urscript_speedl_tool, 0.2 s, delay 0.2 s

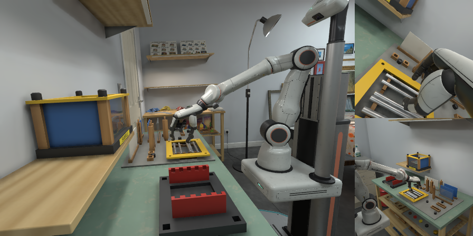R 3 267 877, -23 97 -2, -97 -23 -7, 35, tips 21 27 177, 22 104 178, 9 62 105, -14 57 94, -30 55 85. Base. Camera 342, -1 18 98, 100 5 0

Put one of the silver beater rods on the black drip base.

speedl(in_tool([0.000, 0.000, 0.000, 0.00, 0.00, 0.00]), a=5)
rq_move(236)
set_thumb([0.000, 0.034, 0.000])
set_index([0.003, -0.041, 0.001])
set_middle([0.000, 0.000, 0.000])
set_ring([0.000, 0.000, 0.000])
set_little([0.000, 0.000, 0.000])
set_base([0.000, 0.000, 0.00])
